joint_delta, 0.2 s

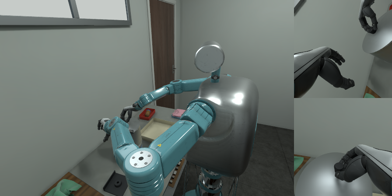R joints 83 -3 -90 73 35 -59 108, 561 169 309, 13 52 -84, 99 -14 7, 22, tips 15 27 124, 21 67 126, 4 60 125. L joints 38 92 -41 125 37 -32 35, 491 388 377, 51 17 -84, -81 42 -41, 63, tips 15 -8 125, 21 -86 126, 4 -86 125. Torso joints 399. Base. Camera -113 722 851, 58 -71 -41, -80 -60 -9

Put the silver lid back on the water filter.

R502500502501502498498501t500499499i500501500m500501500 L500500500500500500500499t500500500m499500500 B500500500
